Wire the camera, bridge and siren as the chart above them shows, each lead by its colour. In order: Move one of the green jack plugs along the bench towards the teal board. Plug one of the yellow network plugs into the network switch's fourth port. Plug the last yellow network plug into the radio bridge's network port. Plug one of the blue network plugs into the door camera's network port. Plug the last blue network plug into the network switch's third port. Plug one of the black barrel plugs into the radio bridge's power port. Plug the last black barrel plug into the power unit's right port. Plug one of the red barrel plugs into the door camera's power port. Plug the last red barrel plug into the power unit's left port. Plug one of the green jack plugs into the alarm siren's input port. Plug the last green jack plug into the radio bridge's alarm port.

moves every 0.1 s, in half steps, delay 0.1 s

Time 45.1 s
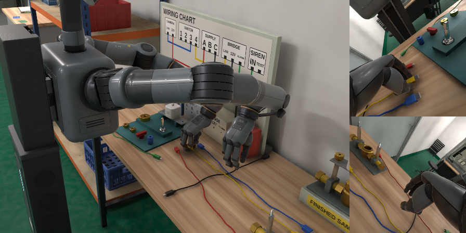C526 R552653484503600497430500429026t517525624i525568625m506568625r487540567e521573440 L516681551497600504583500556013t517469624i525440626m506439625r487460567e469606599

L472432506t502483495i499509497m500505497r500500498
L458428511t503473490i499514495m500509495r500500497
L443432517499504501500t503472489i499515494m500511494e467448555
L431438521499506501500i499516494r500500497e460452559
L421442522499508501500t504474490r500500497e450462561
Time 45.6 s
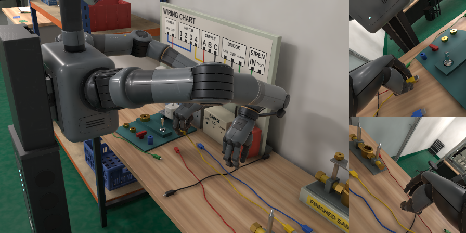C526 R552653484503600497430500429026t517525624i525568625m506568625r487540567e521573440 L507663554498600504583500555010t516467623i525441625m506440624r487460564e464595611

R500508500 L416444527497508500500
R501518501 L416444529497508500500r500500497
R501534501 L415444531499508501500
R503544500 L418446531497510503500
R501548499 L426448528497508503500m500511495r500499498
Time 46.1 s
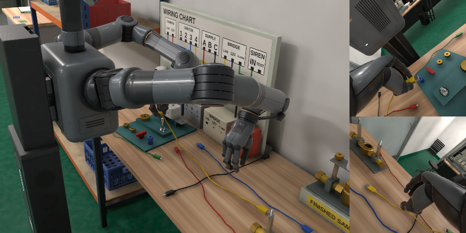C526 R552657484503600497430500429026t517525624i525568625m506568625r487540567e522575441 L485648561500600502587499549010t516467623i525442625m506440624r487460560e448585627

R499546499e508508511 L436454524499508501500
R499534499 L452466520499506501500
R500520500 L469480514t505474490r500499498
L484492507t505477492i499514495m500510496
R500502500 Lt504481494i499512496m500508497r500499499
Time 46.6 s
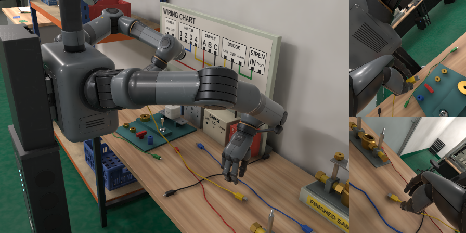C526 R552668484503600497430500429026t517525624i525568625m506568625r487540567e525577444 L470637567500600501590500544010t516467623i525442625m506440624r487458557e434579634

hold
hold
R501512493 L500500500500502500500
R504526487500496500500
R506536483500494500500
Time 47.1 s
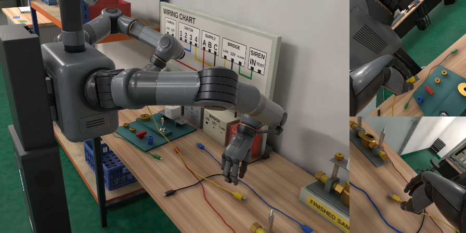C526 R552669483503600497430500429026t517525624i525568625m506568625r487540567e525578444 L469637568499600500590501543010t517468624i525441626m506440624r486457556e434579634

R507540484500494500500
R504542490500494500500
R500538497
R499526501
R500514503
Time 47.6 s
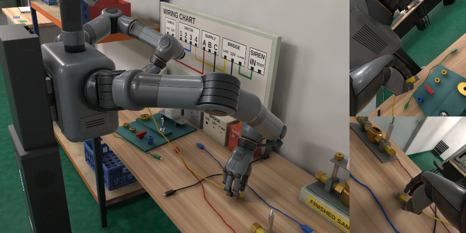C526 R553680480503600497433500425026t517525624i525568625m506568625r487540567e526582446 L469637568499600501590501543010t517468624i525441626m506440624r486457556e434579634

hold
hold
Rt500503500i500496500m500498500
Rt500506500i499494500m500495500
hold
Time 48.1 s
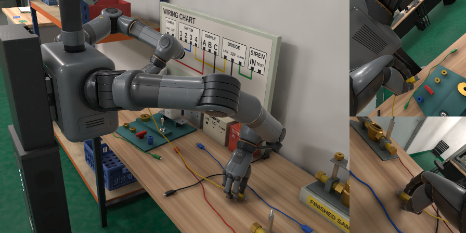C526 R553681480503600497434500425026t517525624i525567625m506568624r487540567e527583446 L469637568499600501590501543010t517468624i525441626m506440624r486457556e434579634

R499500499t500506500i499494500m500495500
R499496499t500506499i499494499m500495500 L500498500
R499484499t500506499i499494499m500495500 L500498500500502500500
R499468501501500501500t500501500i500499500m500498500 L500496500500504500500
R499446504t501511497i500495498m500497498r500500498 L500492500500510500500
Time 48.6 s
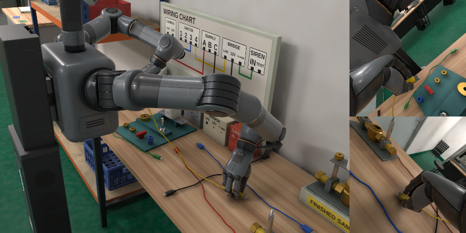C526 R553680480503600497434500425013t517531624i525559625m506561625r487540567e526582446 L469637568499600501591501542010t517468624i525441626m506440624r486457556e434579634

R497428506503500503500t502521493i499490496m500493496r500500497 L500488500500516500500
R496420504t503528489i499486495m500489494 L497486500500518500500
R497416503501502504500t503526490r500500497 L497484500500520500500
R497414503501502504500i499486495r500500497e483470486 L499488501500524500500
R497414506r500500497 L499492501500526500500
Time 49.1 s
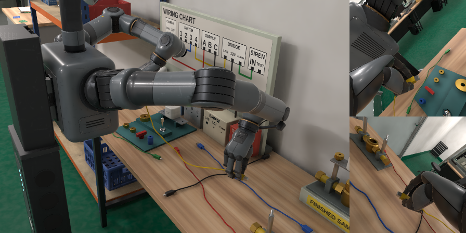C526 R552661481501600500433500426010t516533623i525559625m506560624r487540564e522576440 L469634568499600500596501529010t517468624i525441626m506440624r486457556e436578633

R497418503m500489495r500500497 L499494501500528500500
R501422499 L499496501501530499500
R503428497t504525490r500500497 L499498501501528499500
R503438500 L497500500500526500500
R501456501 L497502500500520500500e510486490
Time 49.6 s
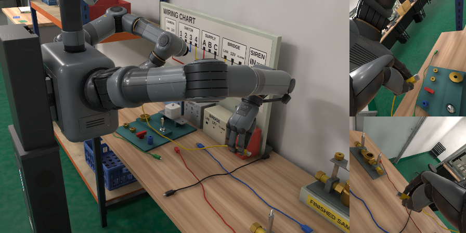C526 R552639482500600500433500426010t516533623i525559625m506560624r487540560e517570436 L469632568500600501600500503010t517468624i525441626m506440624r486457556e441577630

R501474501r500501499 L499502501500512500500
R500488500
hold
Rr500501499
hold
R499500501 L500500500500502500500
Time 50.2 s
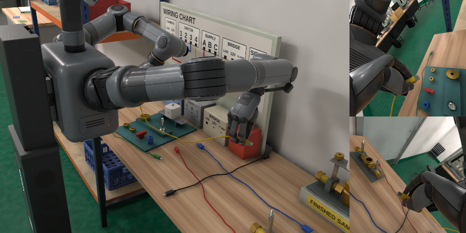C526 R552632482500600500433500426010t516533623i525559625m506560624r487542557e517568435 L469633569500600501600500493010t517468624i525441626m506440624r486457556e442576629

R491498506 L503500508500504500500e496486499
R482498513 L506500520500508500500e490480501
R467496524 L510502535500516500500e487470499
R453496535 L515506550500522500500e484458496
R443500542 L522506565500528500500t504479493i499513495e482456493
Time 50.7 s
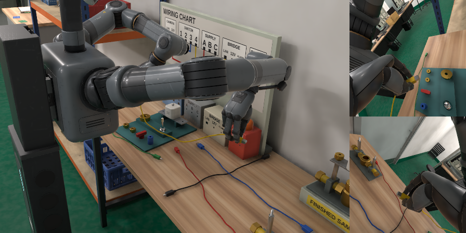C526 R547631486500600500433500426010t516533623i525559625m506560624r487542557e517568436 L471633574500600500599500483010t517468624i525441626m506440624r486457556e440571629

R438502548501502501500 L527508575500534500500t504478492i499514494e480458494
R435500551 L525508576501534499500t504476491i499515494m500510496e479460493
R432498554 L524508578501534499500t505473489i499516493m500511495e480460491
R429500554 L524508578501534499500e480460489
R426502554501502501500 L525508576501534499500e484474493
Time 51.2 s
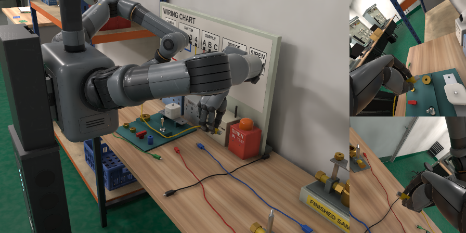C526 R530631499500600500432500426010t516533623i525559625m506560624r487542557e519567440 L478636594500600500589500454010t517467624i525441625m506440624r486457556e435560627

R428504549 L527510575503534500500t504474490e486492503
R433506546 L527514572503534500500e489502506
R440512539501502501500 L531522568506532500500
R449518534e511496534 L534528562508530500500
R463522525 L534530551510526499500
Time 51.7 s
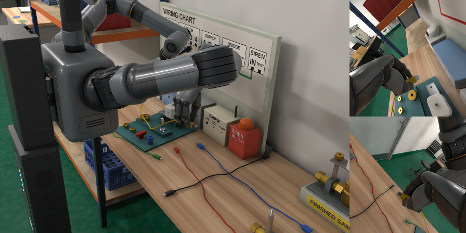C526 R512634512500600500431500427010t516533623i525559625m506560624r487542557e523566449 L486640614500600503571502429010t517467624i525441625m506440624r486457556e431558627

R474522520 L532528541510522499500
R484518513500502500500 L524520527507516499500
R491510508 L517514514504510499500
R496504504 L508506506t504477492i499515495m500509496
R499500501501500501500 L501502501501502499500t503481494i499512496m500507497
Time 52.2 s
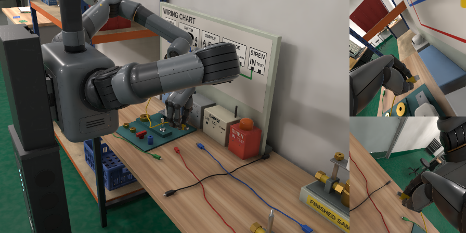C526 R507638516500600500431500428010t516533623i525559625m506560624r487542557e526566456 L493646623501600509559507420010t517467624i525441625m506440624r486457556e435560627

Rt505525490i499485494r500501500
L499500499501500499500
hold
hold
hold
L510510501
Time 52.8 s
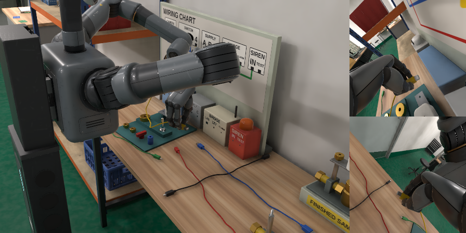C526 R506638516499600500431500428010t517533623i525559625m506560624r486543557e526566456 L493646623501600509559507419010t517468624i525441625m506440624r486457556e435560627

L518522504
L523538506
L523548506
L514544506t503479493i499513495
L506530503
